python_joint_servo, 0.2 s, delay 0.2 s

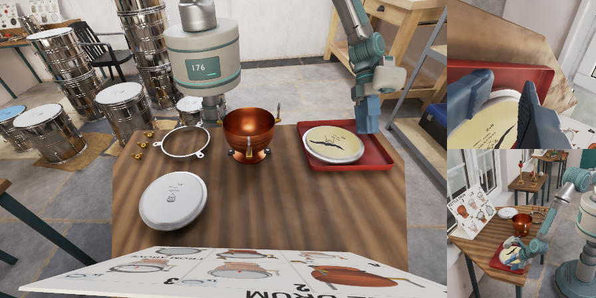R joints -56 74 71 101 -39 38, 574 521 53, 71 -6 -71, 70 -6 71, 34. Torso joints 255. Base. Camera 1077 107 476, -75 -5 -66, 2 99 -10
arm.servo_j([-0.969, 1.290, 1.242, 1.757, -0.679, 0.657])
arm.gripper.move(0.034)
torso.move(0.255)
base.move(0.000, 0.000, 0.000)

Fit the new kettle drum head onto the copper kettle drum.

arm.servo_j([-0.994, 1.123, 1.436, 1.627, -0.737, 0.776])
arm.gripper.move(0.027)
